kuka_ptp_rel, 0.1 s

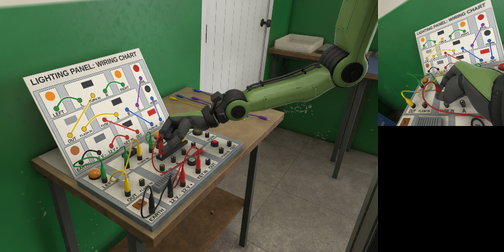R joints -5 6 80 -13 72, 527 -182 915, 61 52 -60, 65 -76 1, 0, tips 15 37 124, 16 59 125, 7 45 63, -10 43 55. Torso joints 920. Camera 512 490 1332, -7 -88 -47, -100 8 1

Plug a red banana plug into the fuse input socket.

PTP_REL {A1 0.17, A2 -0.02, A3 -0.25, A4 -0.43, A5 -0.01}
GRIP(0.0)
